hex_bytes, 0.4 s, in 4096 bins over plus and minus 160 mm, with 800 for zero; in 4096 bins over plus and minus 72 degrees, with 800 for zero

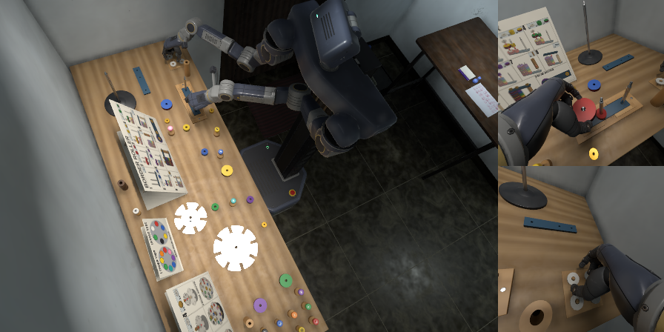R -231 1344 1081, -2 98 -18, -99 0 11, 25, tips 15 19 125, 15 75 125, 6 44 74, -10 40 66, -21 39 60. L -94 1269 799, -14 91 40, 95 0 32, 32, tips 15 -14 124, 15 -78 125, 6 -45 63, -10 -43 56, -22 -42 51. Base. Camera 1393, 12 93 35, 99 -13 0

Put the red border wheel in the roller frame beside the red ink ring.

800800800800800800BDE80080080080080080080080080080080080080080080074F7FC994800800800D1C800800800800800800800800800800800800800800800800800800
